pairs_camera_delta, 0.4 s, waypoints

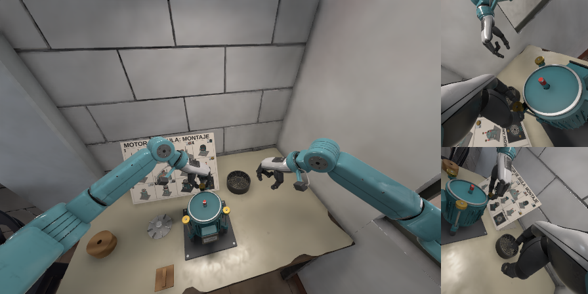R 172 130 546, -1 78 63, -69 -46 56, 23, tips 15 20 124, 15 73 126, 6 43 74. L -74 150 572, 0 78 63, -97 15 -18, 9, tips 13 -31 124, 16 -66 125, 7 -45 70. Base. Camera 1432, 0 -78 -63

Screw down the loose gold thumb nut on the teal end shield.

R: position x=+0 y=+0 z=+0 grip=-1 thumb thumb_x=+0 thumb_y=+0 thumb_z=+0 index index_x=+0 index_y=+0 index_z=+0 middle middle_x=+0 middle_y=+0 middle_z=+0 | L: position x=+0 y=+0 z=+0 grip=-3 thumb thumb_x=-2 thumb_y=+2 thumb_z=+0 index index_x=+2 index_y=-2 index_z=+0 middle middle_x=+0 middle_y=+0 middle_z=+0 | base forward=+0 left=+0 turn_left=+0.0
